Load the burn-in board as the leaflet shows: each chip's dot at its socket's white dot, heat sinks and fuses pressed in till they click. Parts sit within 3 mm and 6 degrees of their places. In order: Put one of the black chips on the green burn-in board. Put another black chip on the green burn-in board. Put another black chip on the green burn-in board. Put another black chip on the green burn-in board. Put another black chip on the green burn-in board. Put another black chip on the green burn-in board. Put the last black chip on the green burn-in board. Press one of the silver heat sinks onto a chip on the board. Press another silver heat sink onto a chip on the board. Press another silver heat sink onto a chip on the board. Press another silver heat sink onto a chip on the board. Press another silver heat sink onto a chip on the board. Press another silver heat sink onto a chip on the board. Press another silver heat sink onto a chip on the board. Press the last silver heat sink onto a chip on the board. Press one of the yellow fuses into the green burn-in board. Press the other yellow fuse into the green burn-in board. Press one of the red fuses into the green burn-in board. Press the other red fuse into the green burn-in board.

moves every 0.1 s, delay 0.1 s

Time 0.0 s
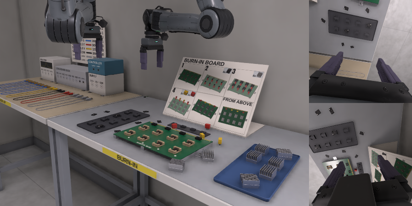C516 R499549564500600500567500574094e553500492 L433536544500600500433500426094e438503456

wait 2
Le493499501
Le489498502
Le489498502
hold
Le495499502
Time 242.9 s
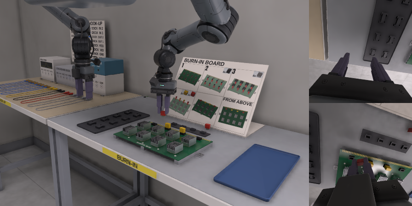C516 R510587519500600500595500469019e547500458 L426577541500600500574500433060e368461553

R487501501500519500500e494495508
R487501501500518500500
R488504501500518501500
R490507501500517501500
R493509500500511500500
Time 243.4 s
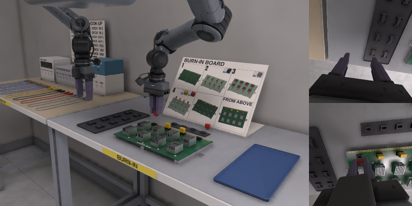C516 R503589520499600500578501438019e543499461 L426577541500600500574500433060e368461553

R497508500
R499506499
R500504499500500500500
hold
hold
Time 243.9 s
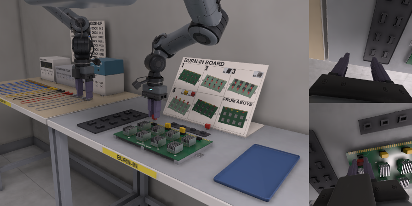C516 R502592519499600500574500433019e541502461 L426577541500600500574500433060e368461553

R500502501
R501503501
R500503501
R500503500
R500503500
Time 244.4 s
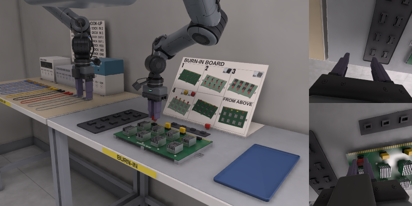C516 R502593520499600500574500433019e540502461 L426577541500600500574500433060e368461553

R500503500
hold
hold
R500500500
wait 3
R501501500
R501502500
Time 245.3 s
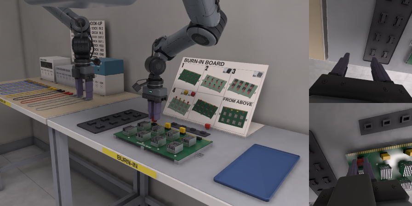C516 R502594520499600500574500433019e540502461 L426577541500600500574500433060e368461553

R500503499
R500503500
R500503500
R500504500
R501504500
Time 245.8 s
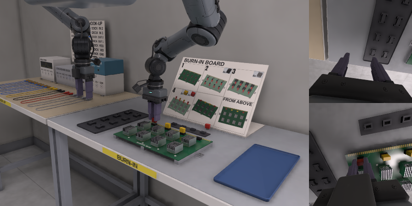C516 R502595520499600500574500433019e539502461 L426577541500600500574500433060e368461553

R501505500
R501505500
R501506500
R501505500
R501505500
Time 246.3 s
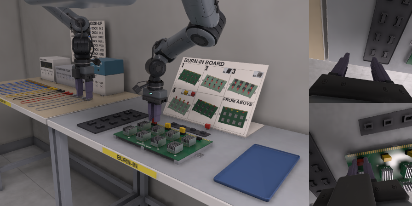C516 R502596520499600500574500433019e539503461 L426577541500600500574500433060e368461553

R501506500
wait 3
R501504500
R501503500
R501501500
R501499500
hold
R501498500
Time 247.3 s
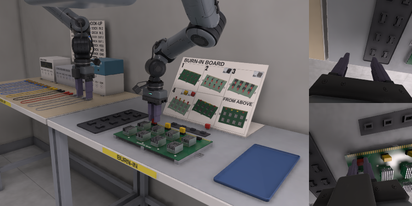C516 R502596520499600500574501433019e539503460 L426577541500600500574500433060e368461553

hold
R501498500500500499500
hold
hold
hold
R501500500
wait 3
R501500500500500500515
R501500500500500500513
hold
hold
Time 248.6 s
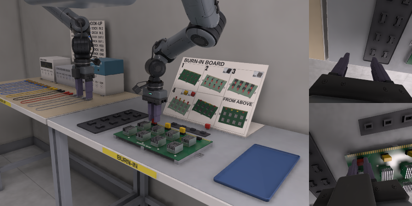C516 R502596520499600500574500433019e539503460 L426577541500600500574500433060e368461553

hold
hold
hold
hold
R499496500
R500491500
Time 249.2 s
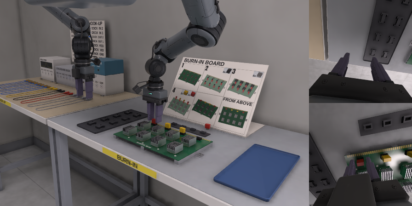C516 R503596520500600500574500433032e539503460 L426577541500600500574500433060e368461553

R504486500
R509483499
R520486499500499500500
R531491500500497500500
R537496500499496500500
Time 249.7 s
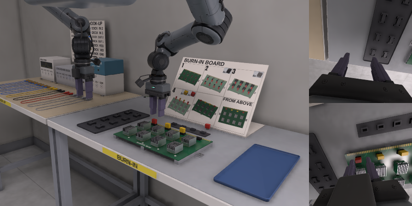C516 R507589519500600500574500433032e544501459 L426577541500600500574500433060e368461553

R538499500499495500500
R538500500500495500500
R539500499500495500500
R539500499500495500500
R538500501500495500500
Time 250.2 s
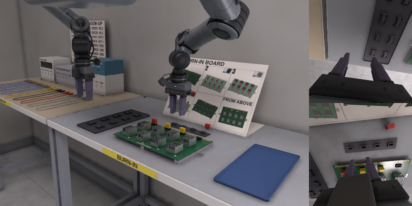C516 R528588519500600500580500440032e554497455 L426577541500600500574500433060e368461553

R537500500500495500500
R538500499500495500500
R538501499500495500500
R536504500500496500500e509491498
R526510500501497500500e503496500
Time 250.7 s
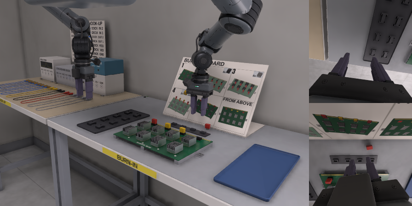C516 R549588518499600499586500448032e561493451 L426577541500600500574500433060e368461553

R516515500e497502501
R506515499e495504502
R501510500500500499500
R500504500
hold
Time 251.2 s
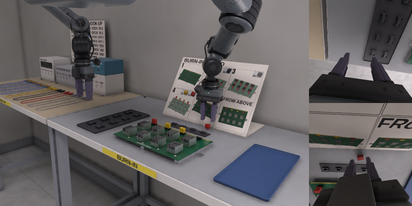C516 R557595518500600500587500451032e560493452 L426577541500600500574500433060e368461553

R500500500
hold
hold
R500502500
R500505501500501500500
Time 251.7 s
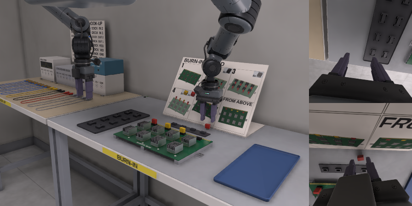C516 R557595518500600500587500451032e560493452 L426577541500600500574500433060e368461553

R500507501500502500500
R500508501500502500500
R500508500
R500507500
R500506500
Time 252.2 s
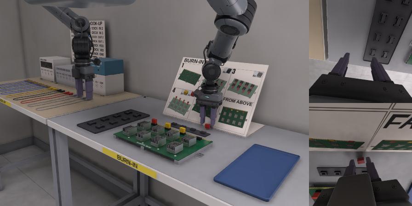C516 R557599518500600500586500449032e558495453 L426577541500600500574500433060e368461553

R501505500
R500503500
R500502500
hold
hold
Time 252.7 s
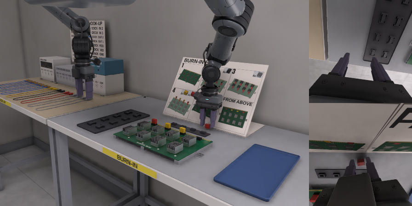C516 R557601518500600500586500449032e556496454 L426577541500600500574500433060e368461553

hold
R500500500500500500468
hold
hold
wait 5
R500497500
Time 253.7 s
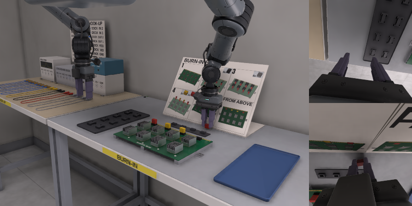C516 R557601518500600500586500449019e556496454 L426577541500600500574500433060e368461553

R500493501
R501486501
R500480499
R498476492499501501500
R495476485499503501500
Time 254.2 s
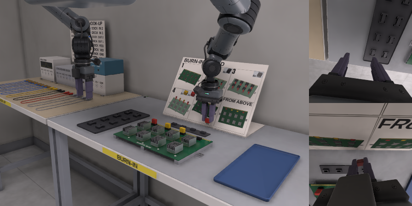C516 R557594518500600500586500448019e560494452 L426577541500600500574500433060e368461553

R491484478500504500500
R488495471500505500500
R486500467500505500500
R487500467499505500500e514505474
R487500468499506501500e512504476
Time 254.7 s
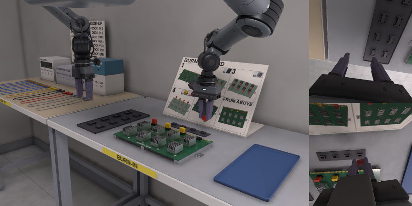C516 R551588504500600500581500441019e569495439 L426577541500600500574500433060e368461553

R487500468500506501500e512500477
R487500467500506500500e512496479
R487501469500505500500e509499481
R489506475
R492510483499501501500
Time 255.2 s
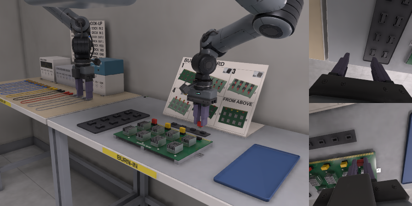C516 R543588487500600500575500433019e575495426 L426577541500600500574500433060e368461553

R496510492
R500507498500501500500
R501504499
hold
hold
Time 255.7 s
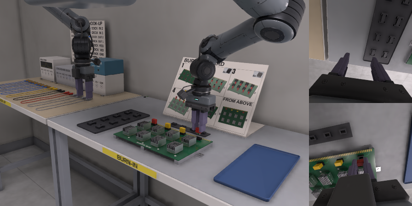C516 R542592483499600500574500432019e575497423 L426577541500600500574500433060e368461553

hold
R500502500
R500503500500499499500
R500503499
R500503500
R501504500
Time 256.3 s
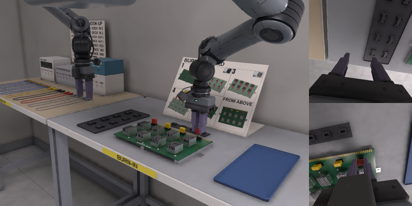C516 R542593483500600500574500433019e575498423 L426577541500600500574500433060e368461553

R500503500
hold
hold
R500500500
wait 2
R500501500
hold
R500502500
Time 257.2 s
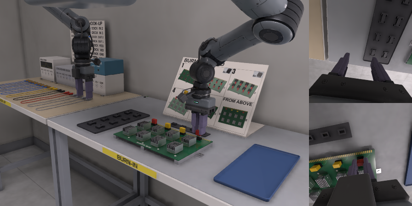C516 R542595483500600500574499433019e574498423 L426577541500600500574500433060e368461553

R500502500
R500502500
R500503500
R500504500
R500504500
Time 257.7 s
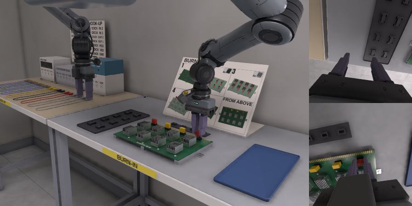C516 R542595483500600500574500433019e574499423 L426577541500600500574500433060e368461553

R500505500
R500505500
R500506500
R500506500
R500505500
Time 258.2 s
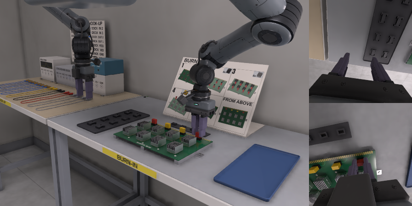C516 R542597483500600500574500433019e574499423 L426577541500600500574500433060e368461553

R500506500
hold
hold
hold
R500505500
R500503500
R500502500
R500500500
R500499500
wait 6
R500499500500500500515
R500499500500500500513
hold
hold
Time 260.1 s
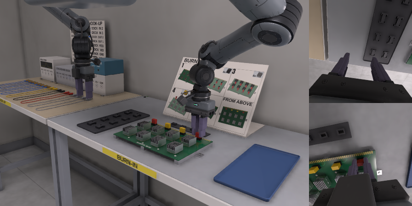C516 R542597483500600500574500433019e574499423 L426577541500600500574500433060e368461553

hold
hold
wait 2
R500497500
R500492500
R500485500
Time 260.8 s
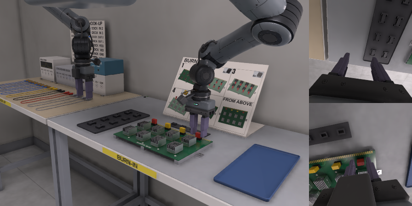C516 R542596483500600500574500433032e574499423 L426577541500600500574500433060e368461553

R500479499500500500540
R498471496500498500540e510483500
R496466492500496500540e515473503
R493467486500493500540e516469502
R490470479500490500540e515469500
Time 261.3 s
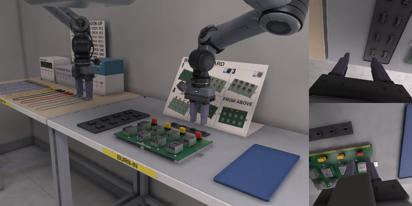C516 R541583481500600500576500435032e579491423 L426577541500600500574500433060e368461553

R487474473499488500540e514469499
R486479470499488500537e512470500
R485481470499489500500e511471500
R486481471499489500500e509472501
R488483475500491501500e505475502
